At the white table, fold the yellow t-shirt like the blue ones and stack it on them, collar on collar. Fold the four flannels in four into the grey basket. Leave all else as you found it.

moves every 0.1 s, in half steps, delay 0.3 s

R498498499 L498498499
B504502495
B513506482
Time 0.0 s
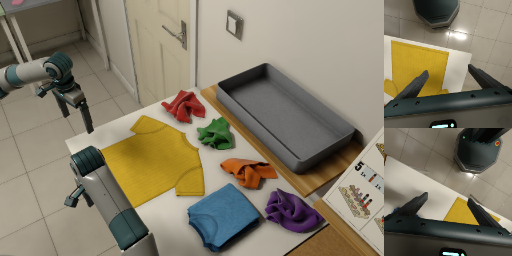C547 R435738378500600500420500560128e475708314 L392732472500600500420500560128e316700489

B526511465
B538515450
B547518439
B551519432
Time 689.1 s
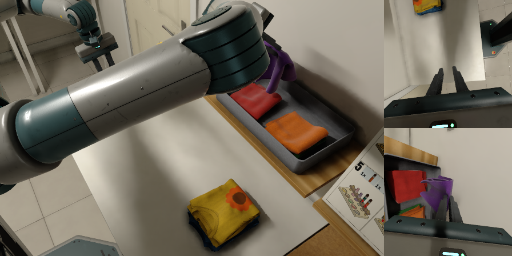C547 R561638456564564542554423535008e511567347 L429697488523597491417515446029e341641537

R531516516505500497500
R532520518
R530524519503500495500
R530526519503500495500e504528532
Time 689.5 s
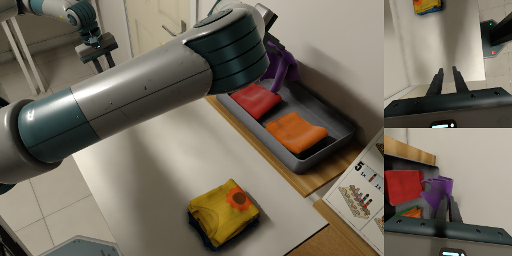C547 R565640459565563542553423534008e512570350 L429697488523597491417515446029e341641537

R527530516
R519530509503500497500
R509530504
R499526498
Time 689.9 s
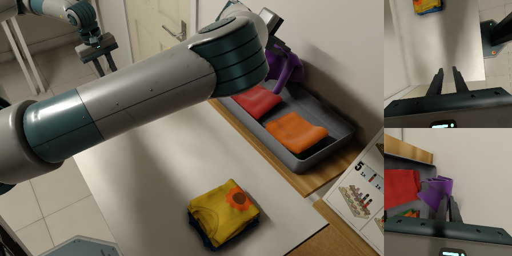C547 R571645463566561543551421533008e513574354 L429697488523597491417515446029e341640537

R494522493
R494516491
hold
hold
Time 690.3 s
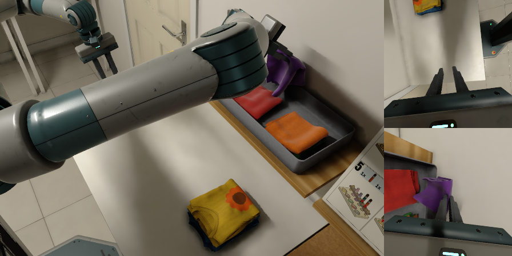C547 R572650464566561544551420533008e514578355 L429697488523597491417515446029e341640537

hold
hold
hold
R494502493
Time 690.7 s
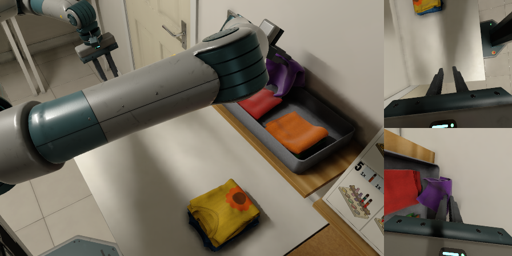C547 R572652463567560544551420533008e514579355 L429697488523597491417515446029e341640537

R487506489
R479510485498502501500
R474510482
R471506479497502503500
R467504476496500507500
R464502473494500510500e495480495
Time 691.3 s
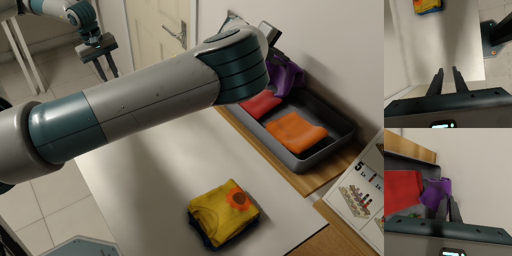C547 R570653462567561543551421533008e514579354 L429697488523597491417515446029e341640537

R461502471492500510500e494478493
R459504472493500512500
R460504474491500513500
R462508475492500515500
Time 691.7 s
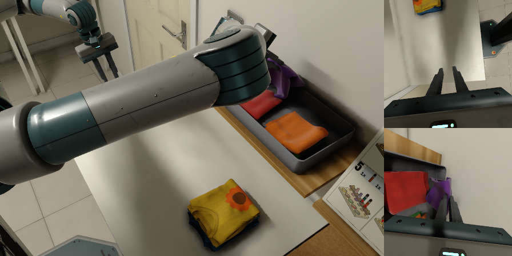C547 R564654458564565541555424535008e514576352 L429697488523597491417514446029e341641537

R467510476491500513500
R471510477493500512500
R476508480494500510500
R484504486
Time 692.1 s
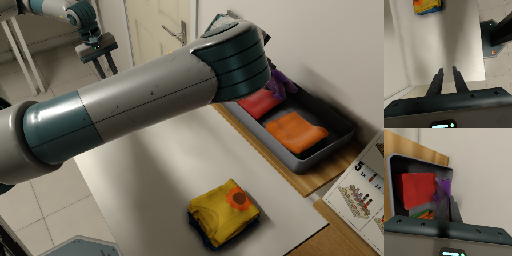C547 R558656454559571538560430539007e513574350 L429697488523597491417515446029e341640537

R492500492497500505500
hold
hold
hold
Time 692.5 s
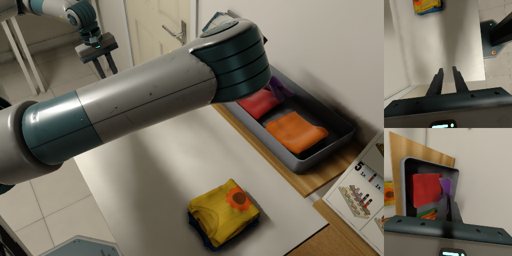C547 R555657452556574536562433540007e513573349 L429697488523597491417515446029e341640537

hold
R492498494
R485498490499502502500
R478496487
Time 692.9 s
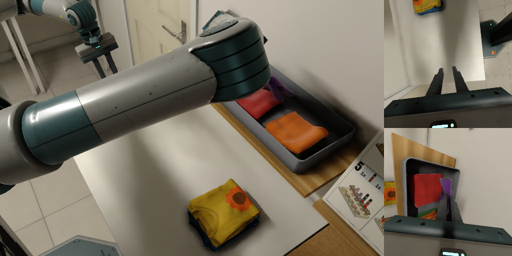C547 R555657452555575536563434541007e513573349 L429697488523597491417515446029e341640537

R473496484499500502500e496490501
R469498484497500503500
R469500484497500505500
R467502484497500505500
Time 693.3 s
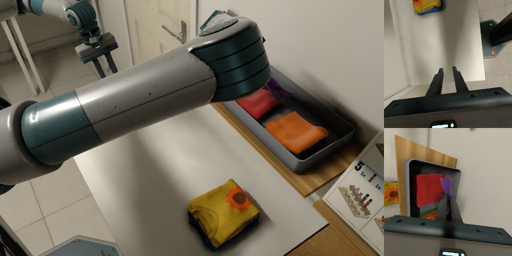C547 R552657451555576535564435541007e513572348 L429697488523597491417515446029e341640537

R469506486497500505500
R472508487497500505500
R477508490497500505500
hold
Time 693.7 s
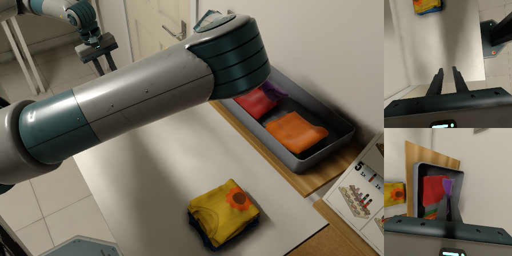C547 R547657449553577534565437542007e512570348 L429697488523597491417515446029e341640537

hold
hold
hold
R499500496501500498500
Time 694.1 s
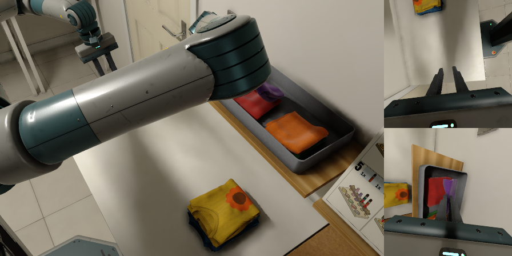C547 R544658448552579533566438543007e512570348 L429697488523597491417515446029e341640537

R499500496504500493500
R499500496509500487500
R499500496512500482500
R497500497513500480500e507518496
R497500497515500477500
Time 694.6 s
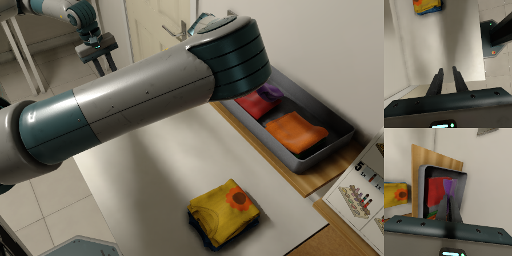C547 R544659448556575535563434541007e513571347 L429697488523597491417515446029e341640537

R497498497515500477500
R497498497515500477500
R499498496515500477500
R499498496515498479500
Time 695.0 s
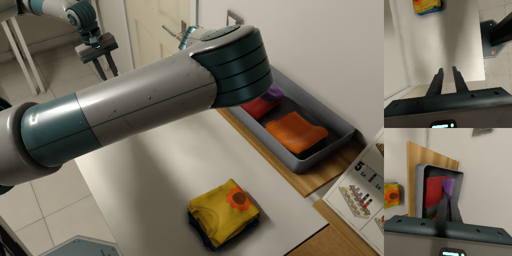C547 R544659448564565541554424535007e514574346 L429697488523597491417515446029e341641537

R497498497514498482500
R497496497510500485500
R497498497508500490500e504516507
hold
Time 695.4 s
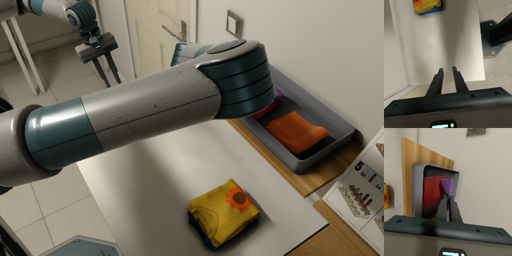C547 R544659448570554546545416530007e516580345 L429697488523597491417515446029e341641537

hold
R499498498501500498500
hold
hold
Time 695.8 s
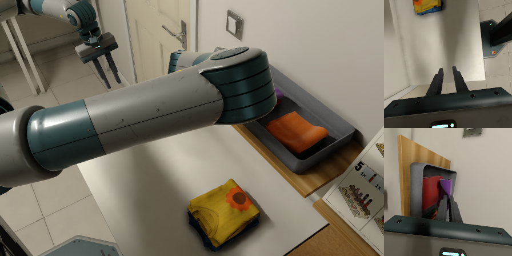C547 R544659448572551547543414528007e516581346 L429697488523597491417515446029e341640537

R499498496
R497498497500500500500
R497500495497500505500
R497502495494500508500
R497504495493500512500
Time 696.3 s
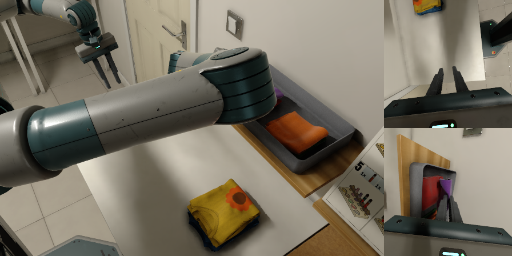C547 R544659448572550547542414528007e516581346 L429697488523597491417515446029e341640537

R497506495492500515500e500500494
R496508493490500517500e502504491
R495510491486500518500e502504493
R494512491487500520500
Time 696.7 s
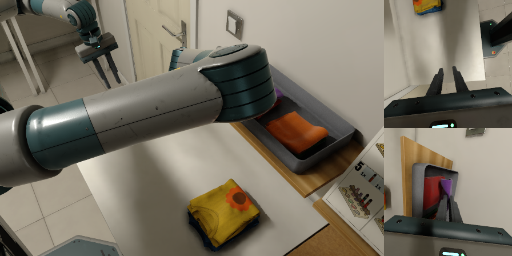C547 R543660448569557545548418531007e516580345 L429697488523597491417515446029e341641537

R493514489485500523500
R492514492486500525500
R491516490484500525500
R491518490484500525500
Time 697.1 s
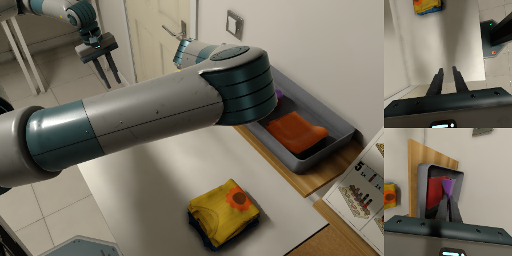C547 R543662447563567540556426536007e516580344 L429697488523597491417515446029e341640537

R491520488484500525500
R493520488484500525500
R493518489486500525500
R493518489485500523500e497500519
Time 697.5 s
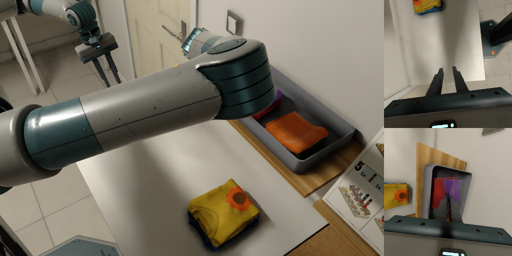C547 R542665445552578534566438543007e515577345 L429697488523597491417515446029e341640537

R494516491485500521500e496500524
R494516493487500520500e496500524
R494512493488500518500e499506519
R495510495490500515500
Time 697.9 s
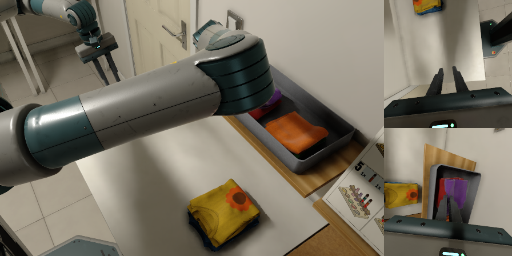C547 R541669444540588526574452548007e515577347 L429697488523597491417515446029e341641537

R497508495491500513500
hold
R498502494
hold
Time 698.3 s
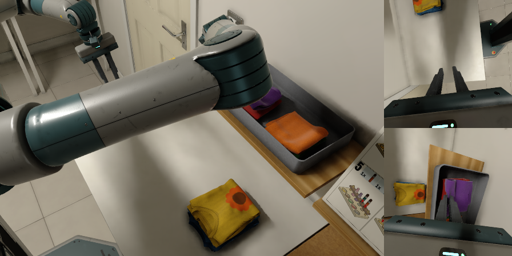C547 R540671444533592521577461550007e514577350 L429697488523597491417515446029e341641537

hold
hold
R497500497499500504500
R495504495496500507500
R494504493493500512500
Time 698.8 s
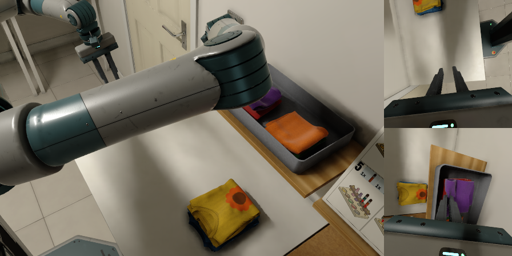C547 R540671444532593520578462551007e514578350 L429697488523597491417515446029e341641537

R492504494492500515500
R494502493490500517500
R492500494490500517510
R495500495492500515500
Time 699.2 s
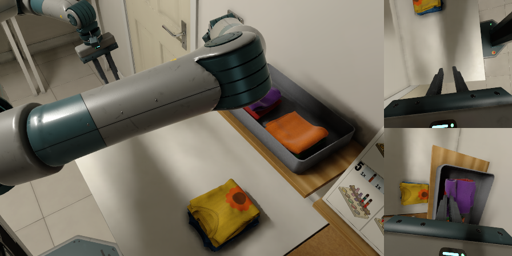C547 R540672443527595517580468552007e515579351 L429697488523597491417515446029e341641537

R497498495494500510500
hold
R497496497499500502500
R497490497499500502500
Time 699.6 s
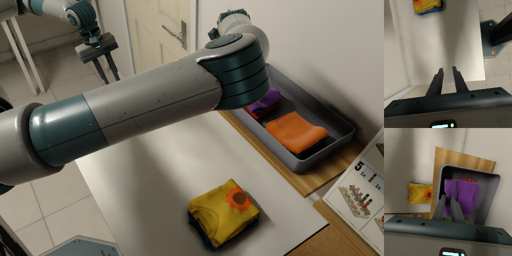C547 R539672443518598512582478553017e515581353 L429697488523597491417515446029e341641537

R497482497497500503500
R497472497
R497462495498500501504
R495452495
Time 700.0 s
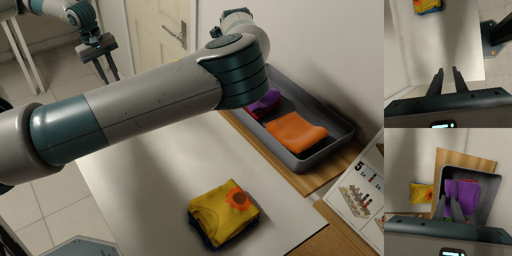C547 R539671443516598511582480553017e515580354 L429697488523597491417515446029e341641537

R494444493e491472496
R492436492e490468494
R489432490e490466492
R487434489e491470488
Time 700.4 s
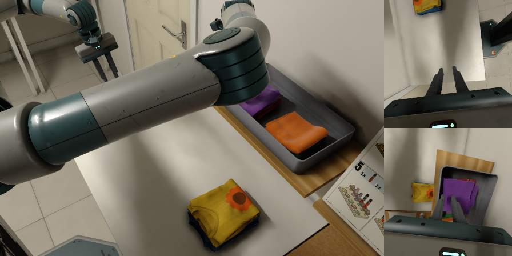C547 R538663442516598511582480553021e514577353 L429697488523597491417514446029e341641537

R486442487500500500504e492474492
R489460490e493482496
R494478491
R497492495501500502497
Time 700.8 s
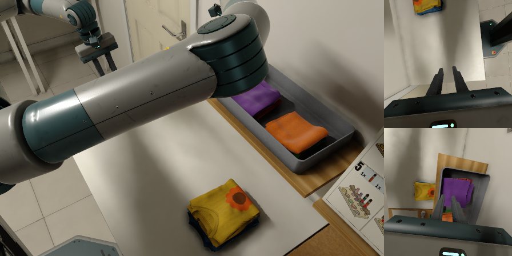C547 R536654441517598511582480553024e512571351 L429697488523597491417515446029e341641537

hold
hold
hold
hold
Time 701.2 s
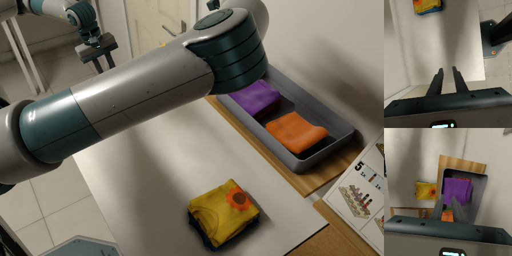C547 R536651441516598511582481553022e512569350 L429697488523597491417514446029e341641537

hold
R494488487499500498511 L495498495500500500507
R490480478501500498527 L492496494500500500517
R483470467 L488496493
R477466461501500498519 L485494492500500500512
R473462455501500496500 L483494490
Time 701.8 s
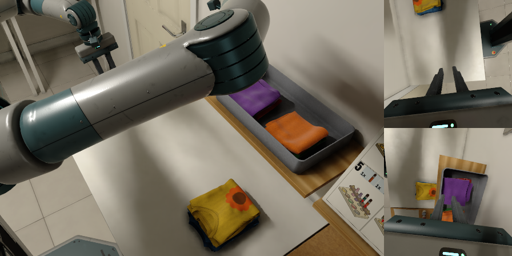C547 R535650440516598511582480553049e511569349 L428697488523597491417514446046e341640537

R471460452503500495522 L483494490500500500513
R465464447503500495500 L481494491
R462470444503500495509 L481494491500500500514
R459476441e489478445 L481494491
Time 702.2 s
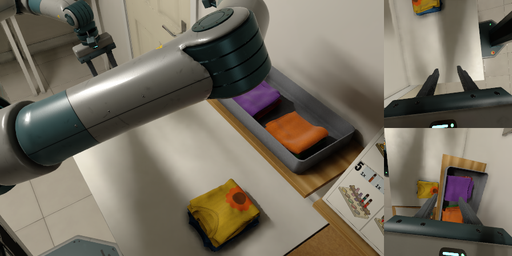C547 R531645433519597512582478553090e510564341 L426697487523597491417514446071e339640537

R457482441503500495509e489480445 L480494489500500500514
R455486440e489482445 L480494489
R453490440503500495509 L478494489500500500512
R453492442 L479496491
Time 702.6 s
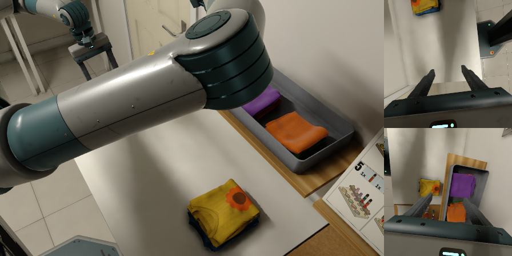C547 R526641425521597514581475553108e508560331 L423696486523597491417514446098e337639537

R454492444503500497506 L481496491500500500509
R455494448501500498500 L483496492
R458494451501500498505 L485494492500500500507
R462496458501500498500 L485496492
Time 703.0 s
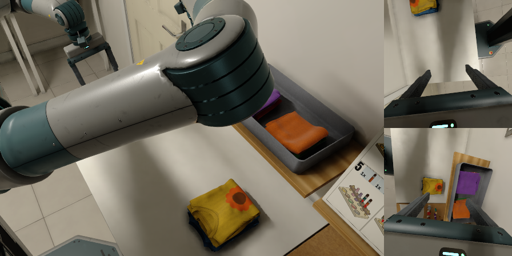C547 R518639416524596515580471552123e507558321 L420695484523597491417515446120e334638537

R468498465e490494472 L486496493
R479498475
hold
hold
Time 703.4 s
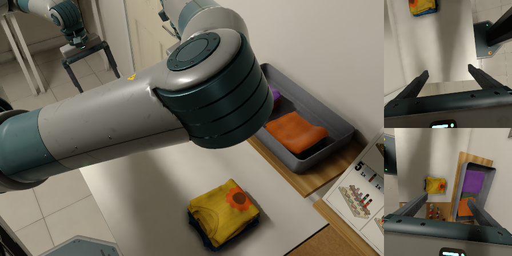C547 R512638409526595517580469552128e505558314 L418695483523597491417515446127e332637537

hold
hold
hold
hold
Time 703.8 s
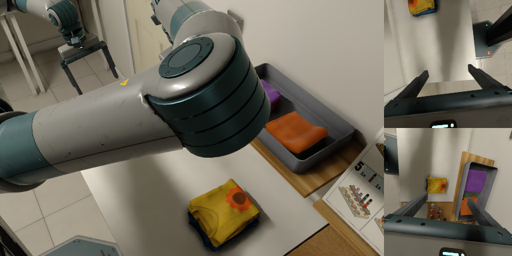C547 R510638406526595517580469552128e504557313 L417695483523597491417514446127e332637537

hold
hold
hold
hold
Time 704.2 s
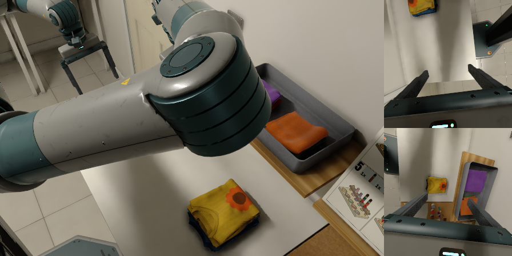C547 R510638407526595517580469552128e504557313 L417695483523597490417514446127e332637537

hold
hold
hold
hold
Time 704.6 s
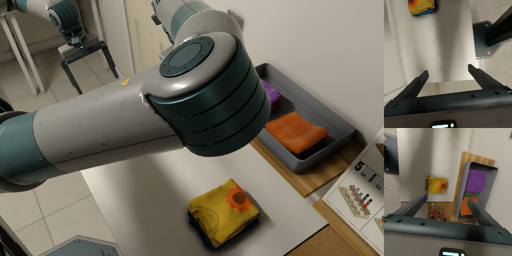C547 R510638407526595517580469552128e504557313 L417695483523597491417514446127e332637537

hold
hold
hold
hold
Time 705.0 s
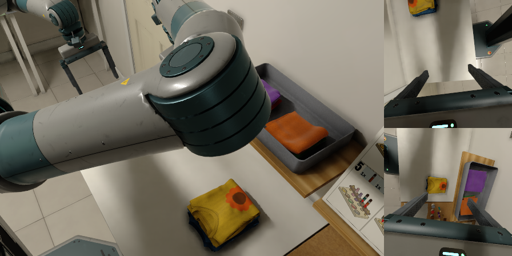C547 R510638407526595517580469552128e504557313 L417695483523597491417514446127e332637537

done
